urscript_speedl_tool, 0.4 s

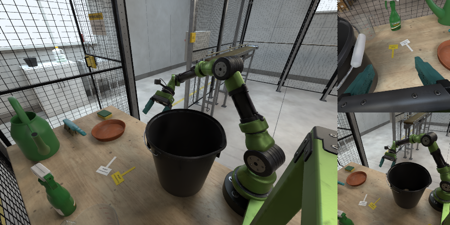R -77 360 580, -52 57 -63, -77 0 64, 94. Camera 570, 0 51 86, 100 0 0

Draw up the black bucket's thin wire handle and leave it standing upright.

speedl(in_tool([0.035, -0.031, -0.021, 0.02, 0.00, -0.01]), a=5)
rq_move(0)
